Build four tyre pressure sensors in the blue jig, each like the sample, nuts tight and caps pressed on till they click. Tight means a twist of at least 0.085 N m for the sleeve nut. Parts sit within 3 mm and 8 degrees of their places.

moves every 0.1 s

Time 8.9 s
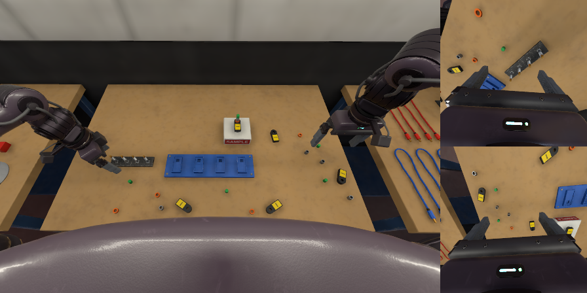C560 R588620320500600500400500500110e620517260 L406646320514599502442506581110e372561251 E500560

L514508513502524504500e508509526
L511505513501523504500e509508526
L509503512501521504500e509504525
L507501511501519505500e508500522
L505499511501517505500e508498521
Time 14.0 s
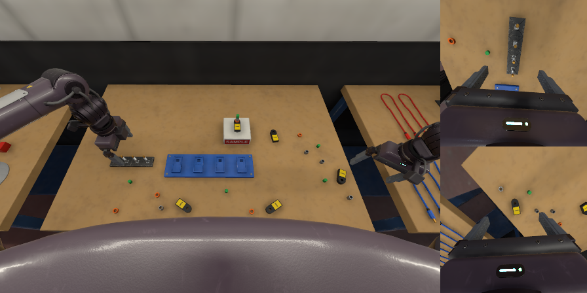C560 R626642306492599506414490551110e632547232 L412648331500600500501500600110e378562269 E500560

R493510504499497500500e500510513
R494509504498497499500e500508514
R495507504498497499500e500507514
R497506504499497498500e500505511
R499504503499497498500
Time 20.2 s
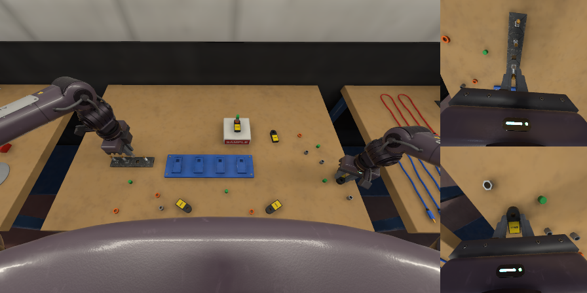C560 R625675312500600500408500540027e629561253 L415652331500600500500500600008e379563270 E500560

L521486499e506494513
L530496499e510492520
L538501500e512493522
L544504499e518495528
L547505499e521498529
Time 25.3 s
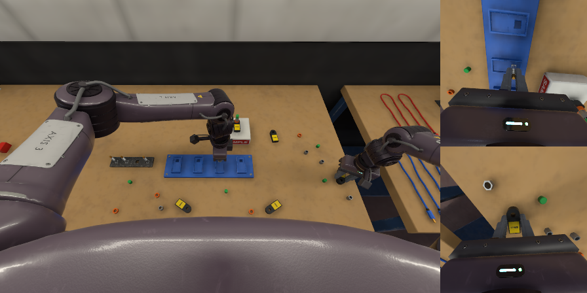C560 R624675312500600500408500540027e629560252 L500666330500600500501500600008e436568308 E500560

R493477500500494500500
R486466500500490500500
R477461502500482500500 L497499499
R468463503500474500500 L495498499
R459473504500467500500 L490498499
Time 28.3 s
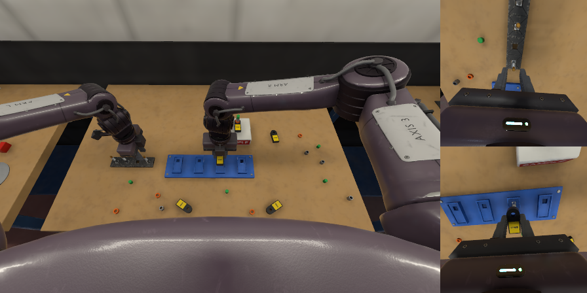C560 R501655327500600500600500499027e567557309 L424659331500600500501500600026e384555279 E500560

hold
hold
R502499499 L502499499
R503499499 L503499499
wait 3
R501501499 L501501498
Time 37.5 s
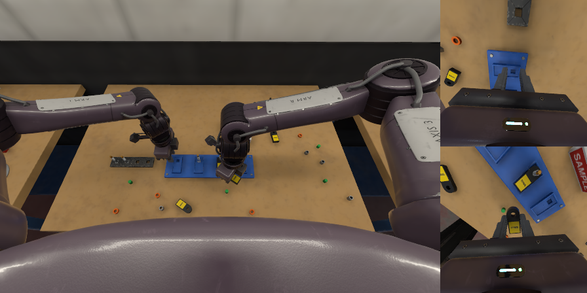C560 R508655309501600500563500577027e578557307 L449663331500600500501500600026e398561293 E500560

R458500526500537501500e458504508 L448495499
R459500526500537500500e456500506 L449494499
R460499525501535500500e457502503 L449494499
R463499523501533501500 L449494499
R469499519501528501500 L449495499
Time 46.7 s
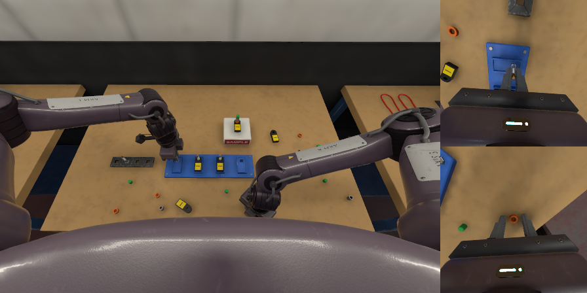C560 R531676280500600500570500429034e596573295 L456665331500600500500500600008e401561296 E500560

hold
L500500499
hold
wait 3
R500497500 L500500499500500500536
R499492501
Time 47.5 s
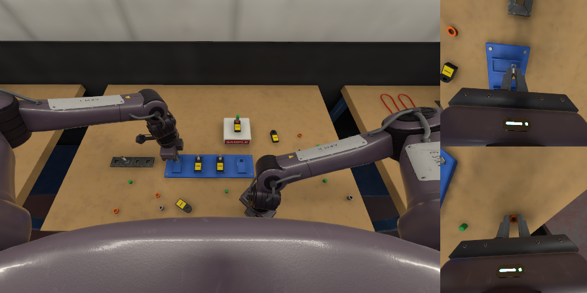C560 R531675280500600500570500429017e596573295 L456665331500600500500500600008e401562296 E500560

R497481504500502500500
R495471509500503500500e496483507 L500499499
R491464515500505499500e493479511 L500496499
R486461522500507499500e489475513 L500491499
R482463529500509500500e483467515 L500482498
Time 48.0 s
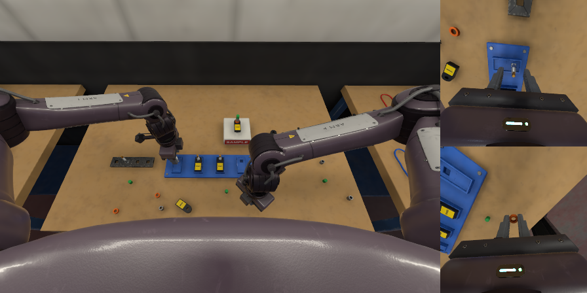C560 R525658289500600500563500423017e593564299 L456663330500600500500500600044e400561296 E500560

R478469534500511500500e479465516 L501476497500501500500
R476480538500512500500e474471514 L501479493500502500500
R475490540500512500500 L503486488500504500500
R475497541500512500500 L505495481500507500500
R475499541501512500500 L508500473500509500500
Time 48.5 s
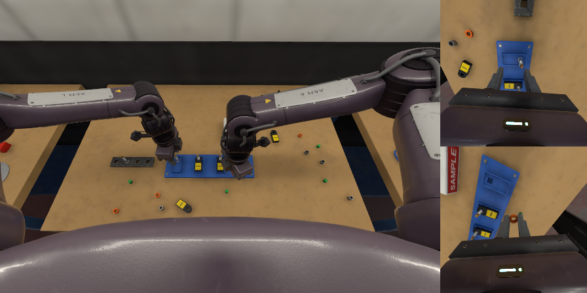C560 R512650311500600499544499410017e581552306 L458655324500600500508500600044e398557294 E500560

R477500539501512500500 L510505464500512500500
R479499535501511500500 L511508458500515500500
R482499529501509501500 L512513453500516500500e502507500
R486499523500507501500 L513516451500516500500
R491500516500505500500 L513517453500516500500
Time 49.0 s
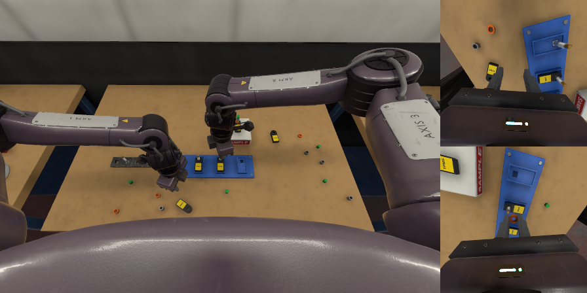C560 R502651328500600499528499404017e568554309 L464662300500600500536500593044e397561293 E500560

R495500510501504500500 L512518457500515501500
R498499505 L510517464500513500500
R500499501 L508514471500510500500
L505510479500507500500
L505506486500504500500
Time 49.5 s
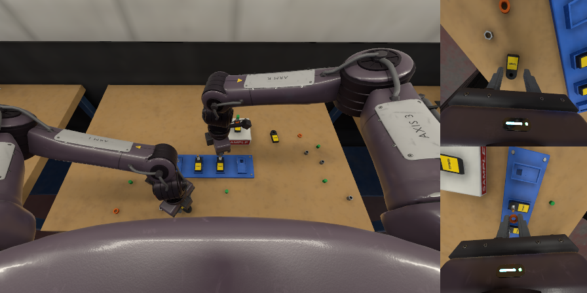C560 R501651330500600500525500403017e566554310 L468670285500600500554500584044e401569294 E500560

L502503493500502500500
L501501497
hold
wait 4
L500500500
hold
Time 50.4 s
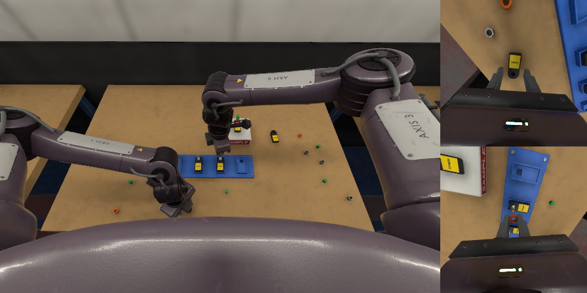C560 R501651330500600500525500403017e566554310 L468671284500600500555500584044e402570294 E500560

hold
hold
R503503499 L501501499e501497503
R503507499 L501503499
R503510500 L501507500500501500500
R502513500 L501510499500501500460
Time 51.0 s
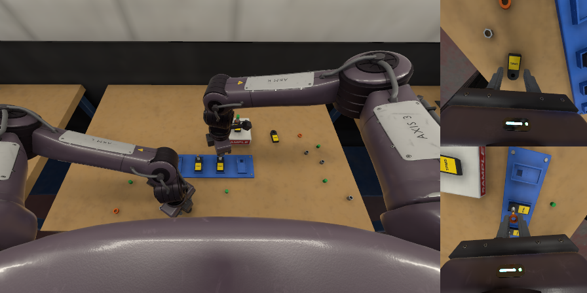C560 R501653330500600500525500403017e566556310 L468672284500600500555500583044e402570295 E500560

R502514499 L501509499500500500460
R501514499 L501505499500500500460
R500514499e494506500
R501515498e494506500 L500500499
R501514498 L500500499500500500463
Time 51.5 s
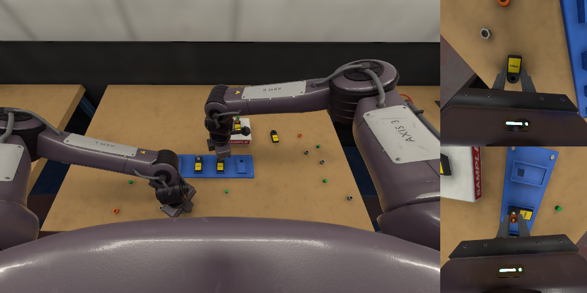C560 R502662330500600500525500403017e564560309 L468675284500600500555500583027e403571294 E500560

R501513499
R500511499 L501500499
R501508499
R501505499 L501497500500499500500
R501504499500500500515 L500492501500497500500
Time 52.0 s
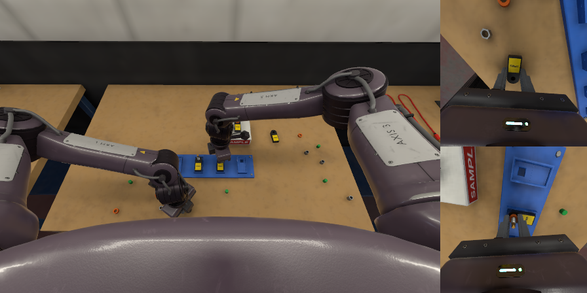C560 R502668330500600500525500403017e563563309 L468675284500600500555500584027e403571294 E500560

L499482506500490500500
L497472512500481500500
L495465521500470500500
R500498499 L493464527500461501500
R500494499 L492471531500455501500e492483498
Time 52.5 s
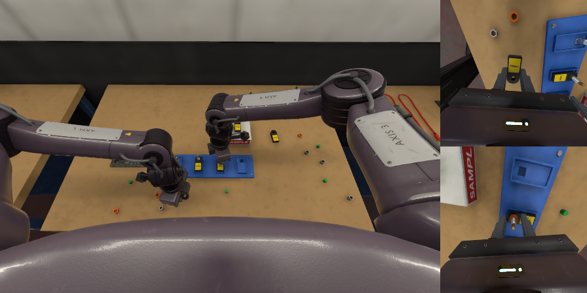C560 R502668330500600500525500403032e563563309 L466660293500600500513500599027e397564292 E500560

R501489499 L492481532500452500500e494488497
R505480499500497500500 L492490533500452500500e495495497
R508472500500494500500 L491497533500452500500e500493501
R515474501500488500500 L491499533500452500500e504492504
R524481501500480500500 L492499533500452500500e503497503
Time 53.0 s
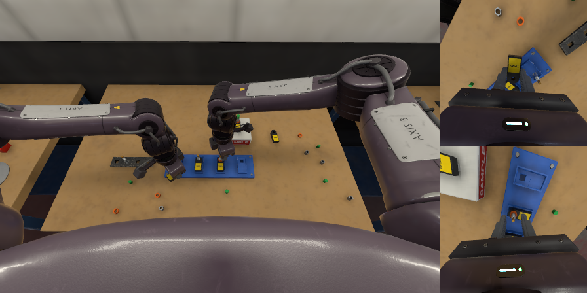C560 R505657331500600500535500406032e568556309 L461655312500600500429500571027e396559292 E500560

R534490502499471500500 L493499532501453500500e504502503
R542497504499464500500 L493499529501457500500
R548500505500458500500 L494499523500465500500
R552499505500454500500e532482489 L495499516500475500500
R553499505500453500500e529480488 L498499508500486500500
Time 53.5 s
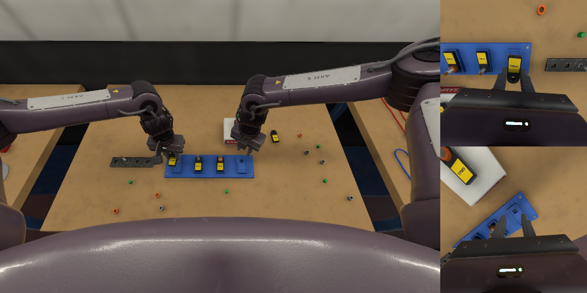C560 R528655333500600500588500452032e584546305 L456655326500600500400500506027e396560292 E500560

R553499504500452500500e526481487 L500499502501494500500
R554500505500452500500e524483486 L500499500
R553502505500452500500e521486486
R552504506500453500500e520495487
R551506506500454500500e524505485
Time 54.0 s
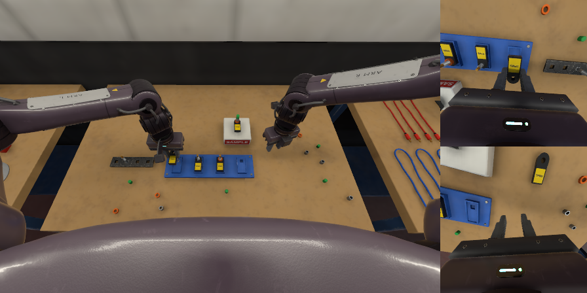C560 R557656337500600500592500539032e598538297 L456655327500600501400500501027e396560292 E500560

R551511505500454500500e520510487
R550514505500454500500e519515487
R549516505500455500500e520522486
R548518504500456500500e517525487 L500499499
R542517504500461499500e511523490 Le503501502
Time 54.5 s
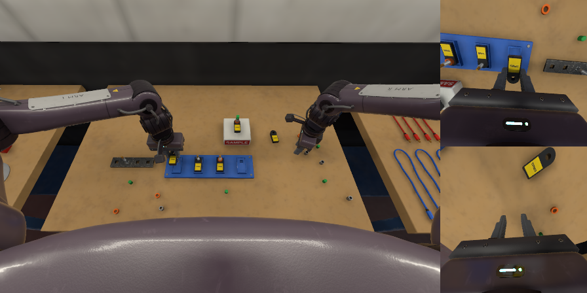C560 R584665340499600500531501595032e610547288 L456655327500600501400500501027e396561292 E500560

R534514503501467499500e507519493 L500500499499500500500
R524510502501476500500e503512497
R516507501500485500500e499508501 L499499499500500500500
R508503501500492500500e496502504
R502501499500496500500e496500504
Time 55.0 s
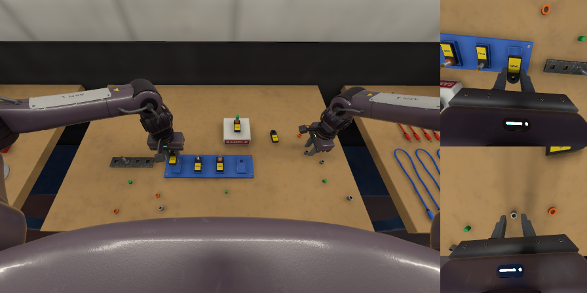C560 R597670341499600500492500600032e612552285 L456655327500600500400500501027e396560292 E500560

Re497501503
hold
hold
R500499499
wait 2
R498498499 L499500498
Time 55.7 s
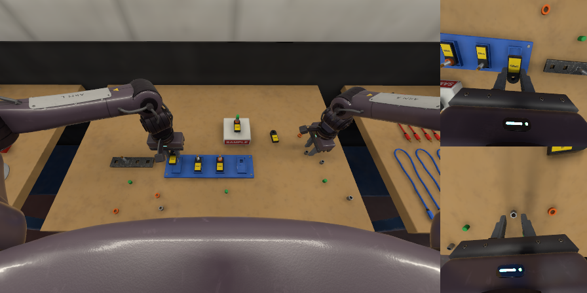C560 R597670341500600500490500600032e612552285 L456655327500600500400500501027e396560292 E500560

L498500498
R498499499
hold
hold
R499500499500501500500 L499500499
R499501498500502500500 L499502498
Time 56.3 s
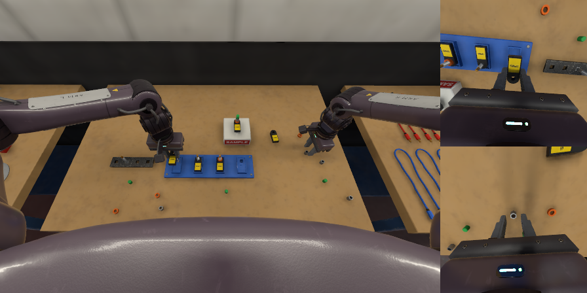C560 R596670342500600500491500600032e612552286 L456655327500600500400500501027e396560292 E500560

R499504498500502500500 L499504498
R499508498500502499500 L500506499
R498510499 L500508499
R499509500501500500468 L499510499
R500505499 L499513499
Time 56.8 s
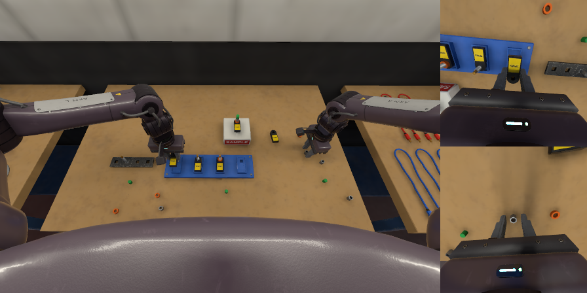C560 R596675342500600500493500600032e611555287 L456659327500600500400500501027e397562292 E500560

R500502498500500500500 L500515499
L499516498
R499500499 L499515498
L499513499
L500511499
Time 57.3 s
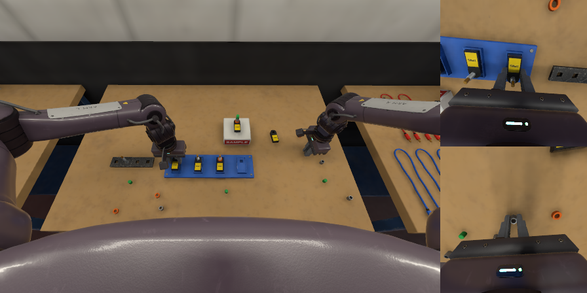C560 R596676342500600500493500600013e611556287 L456668327500600500400500501027e398567293 E500560

L500508499
R499499499 L499505499500500500515
R499496499
R497491499
R493480498500498500500
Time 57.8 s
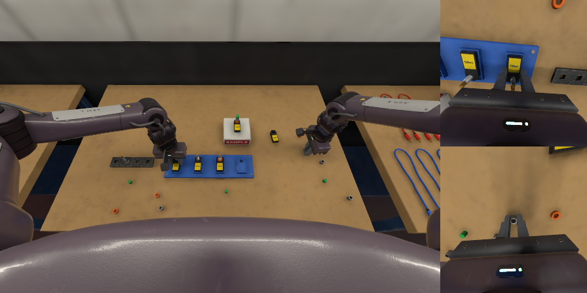C560 R595674342500600500493500600013e611555287 L456670327500600500400500501028e399568293 E500560

R488469497500496500500 L499499499
R480461496500494500500 L500496499
R471458495500491500500 L500490499e501493503
R462463495500488500500 L499480499
R456472494499486500500 L498471498
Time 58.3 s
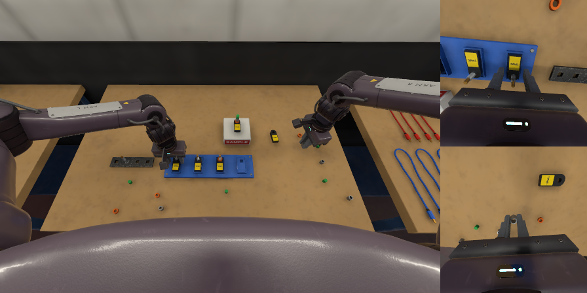C560 R583655340500600501479499598013e613545284 L456666327500600500400500501042e398565293 E500560

R452483493499484500500 L496470496500501500500
R450492493500483500500 L493474494500502500500
R449498493500484500500 L488484489500505500500
R448499493500484500500 L483493484500507500500
R448499492500483500500e467497524 L475499477500510500500
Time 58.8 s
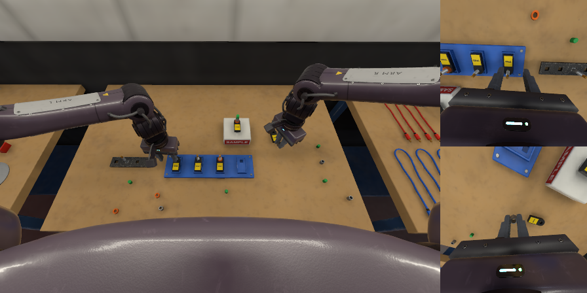C560 R555650337500600500450500587013e603543294 L451655323500600500400500508042e391560288 E500560

R449499492500483500500 L469500472500513500500
R449499493500484500500 L465500468500515500500e474491467
R449499493500484501500 L463501466500516500493
R450499493500483501500 L462504465500516500500
R452500493500483500500 L463509463500516500500
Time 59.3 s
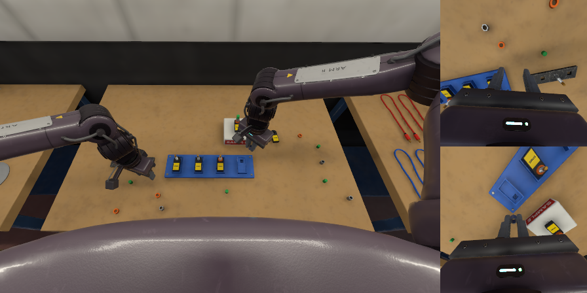C560 R528650334500600499425500566013e584542305 L432656306500600500406500535042e377556267 E500560

R453499494501484500500 L463513464500517501500
R456499494501486500500 L463517465500517501500
R464500494500488501500 L465519467500516500500
R472500495500490501500 L467520468500514500500
R481499497500493500500 L472519473500512500500
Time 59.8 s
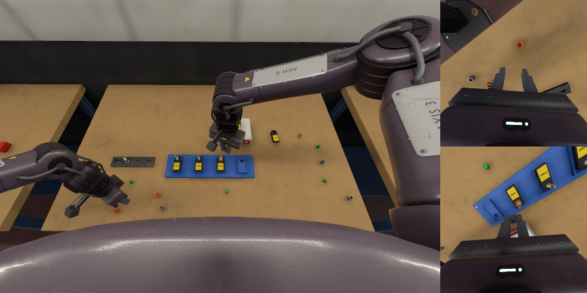C560 R506650331500600500411500545013e567543310 L412666288500600500421500561035e371554242 E500560

R488499498500496500500 L478516478500511501500
R495500499 L485512485500508501500
R499500499 L490507490500504500500
L496503494500502500500
R501499499500499500500 L499501497
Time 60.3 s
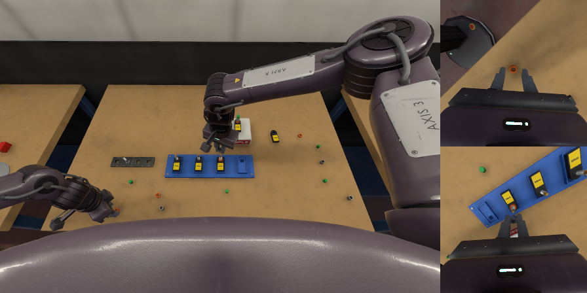C560 R502650331500600500409500542013e563543310 L404672281500600500429500571035e370552236 E500560

hold
hold
hold
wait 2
R503500499 L502499500
L503499500
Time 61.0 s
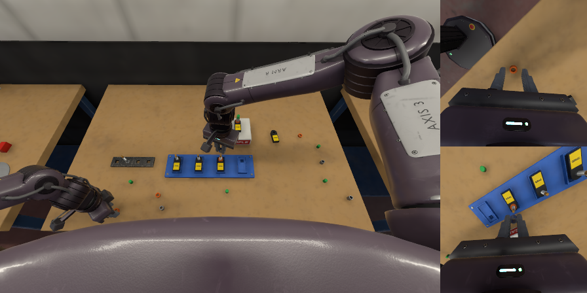C560 R502651331500600500409500541013e563543310 L404672281500600500429500571035e370552236 E500560

hold
hold
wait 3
R502499499
hold
hold
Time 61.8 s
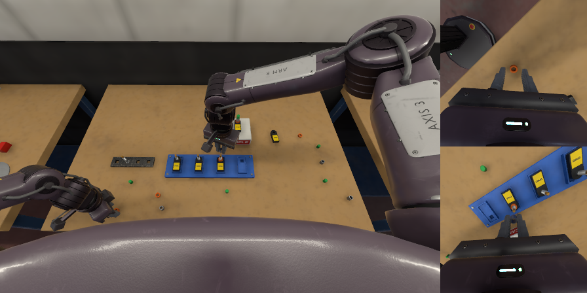C560 R502651331500600500409500541013e563543310 L404672281500600500429500571035e370552236 E500560

R501502498 L501500499
R500506497 L500502499
R500510497 L500507499
R500512498 L501509499500500500465
R501513499 L501508499
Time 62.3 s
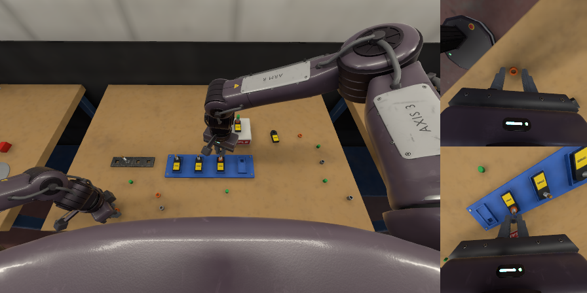C560 R502656331500600500409500541013e562546310 L404675281500600500429500571035e370553238 E500560

R502513499 L501505499
R501512499
R501511498
R501510499
R501509499
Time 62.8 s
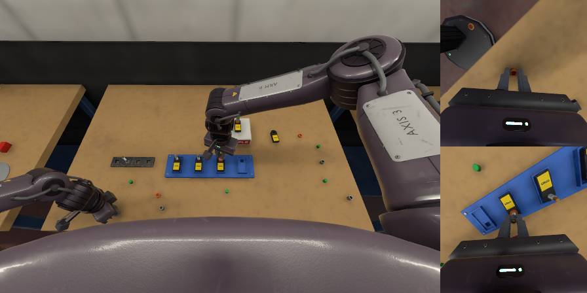C560 R502662331500600500409500541013e560550311 L404676281500600500429500571017e370554239 E500560

R501508499
R501506499
R501503499 L501496499
R502501499500504500500 L502491500500501500500
R502501499500522500500 L506480504500503500500
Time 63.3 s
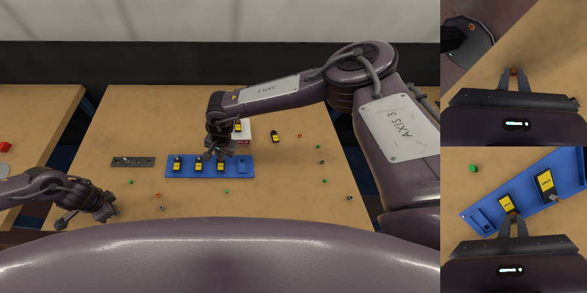C560 R502664331500600500412500547013e560552311 L405674281500600500430500572017e370553239 E500560

R501501499500542500500 L510469508500504500500
R501501499501552500500 L516462513500506500500
R501501499501555500500 L522459519500508500500
R502501499500556501500 L528463525500511500500
R502501499500555501500 L533471530500514501500
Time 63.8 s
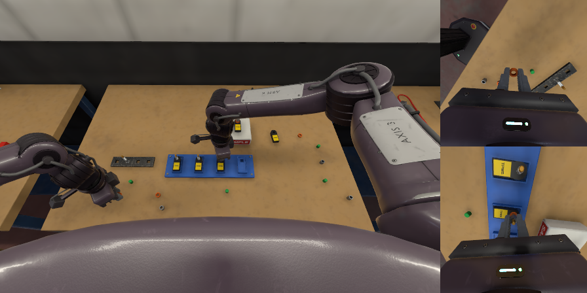C560 R502664331500600500490500600013e564560310 L416654292500600500443500582017e370552240 E500560

R501501499500555500500 L536482533499515501500e507507554
R501501499500556500500 L538491534499516500500e513504559
R502501499500556500500 L538497534500516500500
R502501499500556500500 L539499534501516500500
R502501499500556500500e499509498 L539499534501515500500
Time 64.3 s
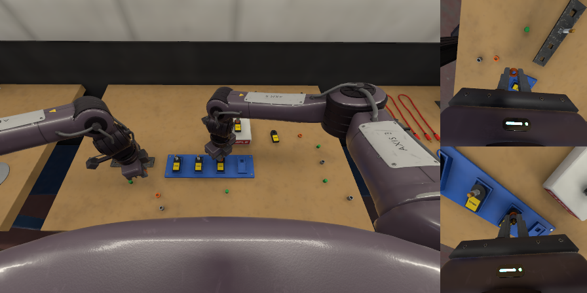C560 R502664331500600500581500558013e567569307 L436651311500600500470500595017e378555269 E500560

R502501499500556500500e499505499 L538499534500515500500
R502501499500555500500e498501500 L536499532500515500500
R502501499501555500500e498500500 L534499530501514500500
R501501498501556500500e498500500 L529499525501512500500
R501501498500556500500e496500501 L523499520500509500500
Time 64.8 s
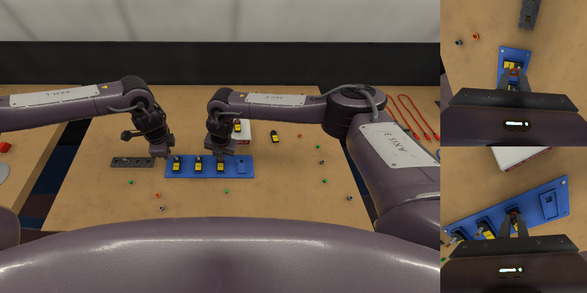C560 R502665331500600500591500459013e567570307 L453651327500600500495500600017e394556290 E500560

R501501499500556500500e498502500 L516498514500507499500
R501501499500556500500e498502500 L510498508501504499500
R501501498500556500500e499504499 L505499503501502500500
R501502498500551500500e499499500 L502500501
R501502499500532500500
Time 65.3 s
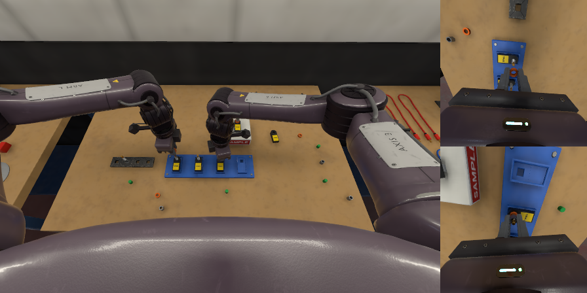C560 R502664331500600500517500402013e567569307 L457651331500600500501500600017e398556294 E500560

R501501499500512500500
hold
L501499499
R501501499500504500500 L501500499
R501501499500523500500e498502500 L500503499
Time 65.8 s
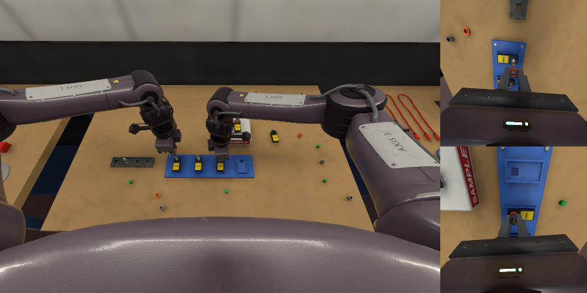C560 R502664331500600500505500400013e567570307 L457651331500600500500500600017e398556294 E500560

R501502498500544500500e498501500 L499506499
R501502498500553500500e499499500 L499510499
R501502499500555500500e500502499 L500513499
R501502499500556500500e499504499 L500514499
R501502499500556500500e499503499 L501514499
